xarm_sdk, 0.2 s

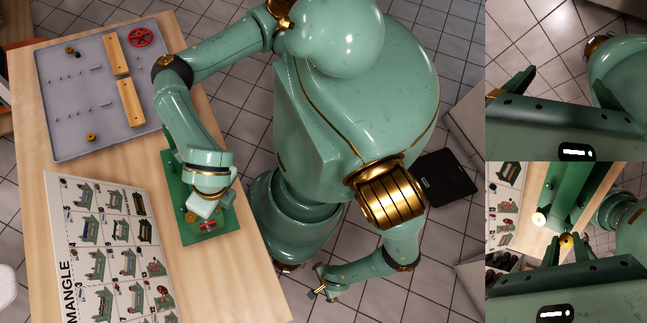R 378 109 1069, 1 0 -100, -78 -63 0, 25. L 75 344 423, 1 0 -100, 0 -100 0, 110. Base. Camera 402 331 1765, -15 -39 -91, -94 35 1
right.set_servo_cartesian([377.7, 108.7, 1068.8, -179.9, -0.4, -51.2])
right.set_gripper_position(194)
left.set_servo_cartesian([74.8, 343.7, 423.0, -179.7, -0.5, 0.0])
left.set_gripper_position(850)
base.move(0.0, 0.0, 0.0)

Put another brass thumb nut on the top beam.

right.set_servo_cartesian([378.2, 110.1, 1067.0, -179.7, -0.2, -51.3])
right.set_gripper_position(0)
left.set_servo_cartesian([74.8, 343.5, 423.1, -179.7, -0.5, 0.0])
